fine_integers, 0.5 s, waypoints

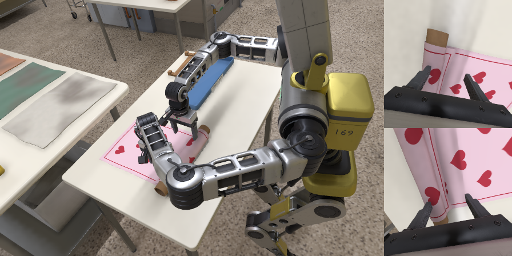R 451 1 883, 0 0 -100, 96 -27 0, 80. L 495 160 882, 0 0 -100, 96 -27 0, 80. Base. Camera 137 688 1668, 27 -65 -71, -96 -25 -13
45087,144,88257,25013,19003,-63,8003,49525,16016,88231,25008,18976,-38,8013,0,0,0

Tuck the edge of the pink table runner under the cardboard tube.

42505,923,87970,25026,18994,-79,8003,47032,16723,87852,25022,18969,-48,8014,9,-1,-1
